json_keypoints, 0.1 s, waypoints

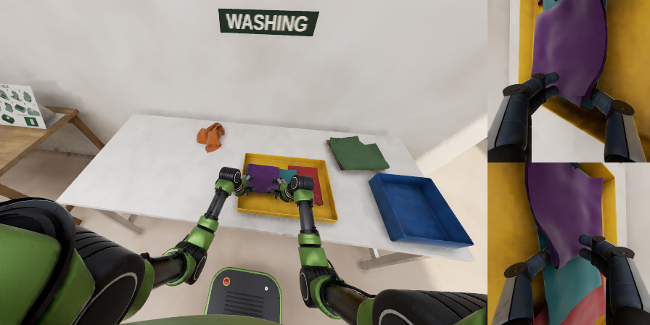R 590 -95 57, 64 38 -66, 72 0 70, 30, tips 0 -24 146, 12 23 147, -12 23 147. L 590 43 52, 64 -37 -67, -72 0 -69, 30, tips 0 25 145, 12 -23 146, -12 -23 146. Base. Head 8 52. Camera 108 10 861, 61 9 -79, 14 -99 0
{"right": {"points": [512.4, -140.5, 136.7, 571.7, -95.2, 39.5, 607.8, -95.2, 74.5], "thumb": [0.0, -24.2, 145.7], "index": [11.5, 23.3, 146.8], "middle": [-11.5, 23.1, 146.6]}, "left": {"points": [512.5, 87.5, 132.9, 571.3, 43.0, 34.9, 607.8, 43.1, 69.7], "thumb": [0.0, 24.6, 145.3], "index": [11.5, -23.0, 146.4], "middle": [-11.5, -23.0, 146.4]}, "base": [0.0, 0.0, 0.000], "head": [0.140, 0.907]}

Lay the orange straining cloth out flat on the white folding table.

{"right": {"points": [496.2, -141.8, 135.3, 554.7, -96.3, 37.1, 593.6, -96.4, 75.4], "thumb": [0.0, -26.1, 145.7], "index": [11.5, 24.9, 146.8], "middle": [-11.5, 25.5, 146.6]}, "left": {"points": [496.3, 87.0, 134.5, 554.7, 42.8, 35.6, 593.7, 42.8, 73.8], "thumb": [0.0, 26.7, 145.3], "index": [11.5, -25.0, 146.4], "middle": [-11.5, -24.9, 146.4]}, "base": [0.1, -0.2, 0.000], "head": [0.145, 0.906]}
